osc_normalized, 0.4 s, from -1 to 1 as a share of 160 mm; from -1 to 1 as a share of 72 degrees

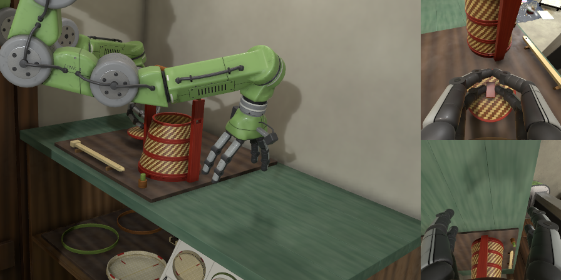R 426 -391 930, 2 21 -98, -100 9 0, 126, tips 18 -74 147, 18 74 147, -18 74 147, -18 -74 147. L 540 95 892, -26 -70 -67, -94 34 0, 0, tips 19 8 144, 18 -4 143, -18 -14 147, -18 14 146. Base. Camera -463 -1196 1405, 67 67 -33, 73 -68 8

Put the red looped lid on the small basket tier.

[0.002, 0.001, -0.001, 0.000, 0.000, 0.000, -1.00, 0.000, 0.000, 0.000, 0.000, 0.000, 0.000, 0.000, 0.000, 0.000, 0.000, 0.000, 0.000, -0.001, 0.002, 0.002, 0.000, 0.000, 0.000, 1.00, 0.000, 0.000, 0.000, 0.000, 0.000, 0.000, 0.000, 0.000, 0.000, 0.000, 0.000, 0.000, -0.110, -0.009, 0.000]
